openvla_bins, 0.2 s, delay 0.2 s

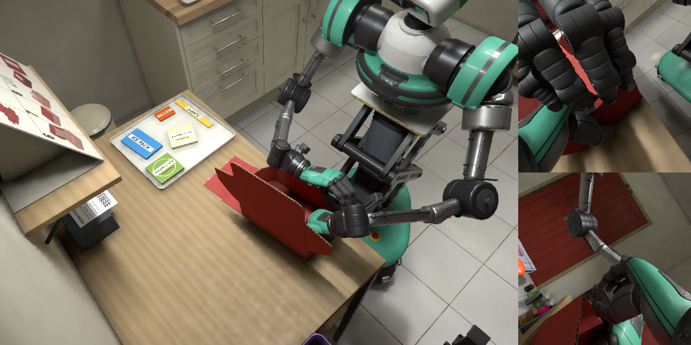R 223 88 1000, 45 88 12, 72 -28 -64, 25, tips 15 27 124, 21 67 126, 4 67 126, -13 68 122, -28 70 110. L 180 177 1048, 11 67 74, 65 51 -56, 5, tips 18 -36 124, 21 -57 123, 4 -56 123, -13 -60 121, -27 -60 109. Base. Camera 1785, -3 -60 -80

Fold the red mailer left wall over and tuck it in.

126 121 120 128 128 128 153 128 130 129 128 128 128 128 128 128 128 128 128 128 128 128 128 128 128 128 128 128 6 129 128 128 128 129 128 128 128 128 128 128 128 128 128 128 128 128 128
